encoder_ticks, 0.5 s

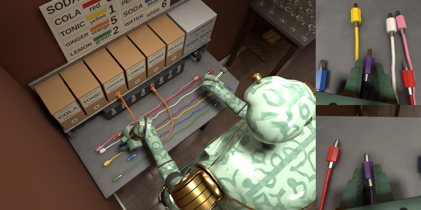R joints 6 4 -7 88 -4 -101 112, 411 -351 19, 20 -61 -77, -95 -32 0, 18. L joints 9 -4 -10 84 -7 -109 123, 409 295 21, 13 63 -77, 98 -21 -1, 18. Torso joints 479. Base. Camera 54 369 1212, 33 -27 -90, -61 -79 2
2115,2091,1965,3052,2006,897,3320,18,2149,2006,1935,3001,1966,802,3448,18,479,0,0,2048

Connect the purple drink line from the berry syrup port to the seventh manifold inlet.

1972,2092,1971,3313,2044,800,3263,0,2025,2016,1904,3245,2007,693,3407,0,479,0,0,2048
